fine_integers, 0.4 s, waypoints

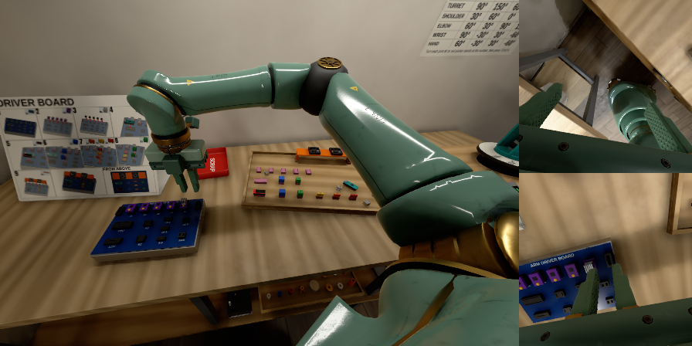R 535 -104 108, 1 0 -100, -56 -83 -1, 19. L 452 360 236, 0 0 -100, 0 -100 0, 110. Base. Head -38 40. Camera 182 -51 413, 61 -47 -64, -61 -79 0
53480,-10374,10796,-30007,9160,-81,1898,45152,35977,23648,31403,19,-12,11000,0,0,0,-6573,6965

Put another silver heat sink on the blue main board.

46853,-24189,11321,-29170,11716,-17,2298,45150,35930,23658,31414,19,-2,11000,8,11,1,-6568,6963
